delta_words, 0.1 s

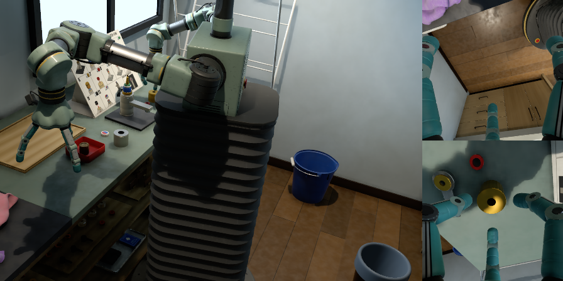R -170 901 2044, 0 100 0, -26 0 97, 63, tips 0 -40 147, 34 20 146, -34 20 147. L -313 648 988, 0 100 0, 15 0 99, 142, tips 0 82 147, 71 -41 147, -71 -41 147. Base. Camera 1786, 6 50 87, 99 -11 0

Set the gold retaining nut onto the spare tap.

R right 1 down 15 tipaway 0 open 1t500500500i500500500m500500500 L tipaway 0 B500500500
